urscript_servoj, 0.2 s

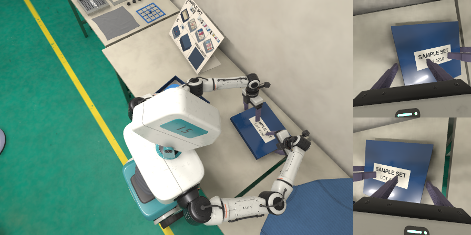R joints 76 27 -72 57 -94 76 -150, 639 -162 40, 14 32 -94, -4 -94 -33, 100. L joints 77 4 -64 35 77 -80 19, 653 43 41, 9 -34 -94, -12 -94 33, 100. Torso joints 313. Base. Camera -50 -234 1214, 23 37 -90, 86 -51 1
servoj([1.3282, 0.4765, -1.2653, 1.0005, -1.6337, 1.3320, -2.6167]) # right
rq_move(57) # right
servoj([1.3436, 0.0768, -1.1083, 0.6055, 1.3482, -1.3942, 0.3374]) # left
rq_move(55) # left
set_torso([0.313])
set_base([0.000, 0.000, 0.0000])

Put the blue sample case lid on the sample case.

servoj([1.3303, 0.4618, -1.2681, 0.9945, -1.6370, 1.3298, -2.6076]) # right
servoj([1.3477, 0.0573, -1.1083, 0.5850, 1.3448, -1.3900, 0.3371]) # left
set_base([0.000, 0.000, -0.0001])
